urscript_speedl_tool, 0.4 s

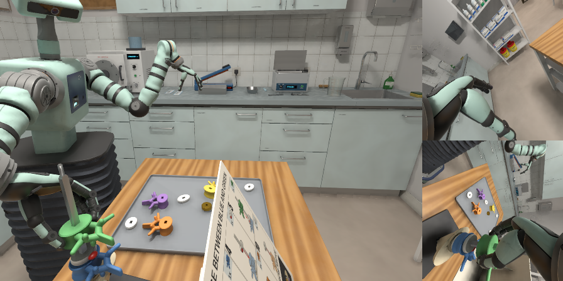R -208 257 289, 48 86 -16, 32 0 95, 43, tips 13 11 105, 17 67 105, 4 66 105. L -101 196 1156, 0 100 0, -98 0 -19, 81, tips 13 10 103, 18 -89 104, 3 -90 105. Base. Camera 1305, 0 37 93, 100 1 0

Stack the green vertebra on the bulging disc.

speedl(in_tool([0.011, 0.000, 0.019, 0.00, 0.00, 0.00]), a=5) # right
rq_move(166) # right
set_thumb([0.000, 0.000, 0.000]) # right
set_index([0.000, 0.000, 0.000]) # right
set_middle([0.000, 0.000, 0.000]) # right
speedl(in_tool([0.000, 0.000, 0.000, 0.00, 0.00, 0.00]), a=5) # left
rq_move(0) # left
set_thumb([0.000, 0.000, 0.000]) # left
set_index([0.000, 0.000, 0.000]) # left
set_middle([0.000, 0.000, 0.000]) # left
set_base([0.000, 0.000, 0.000])
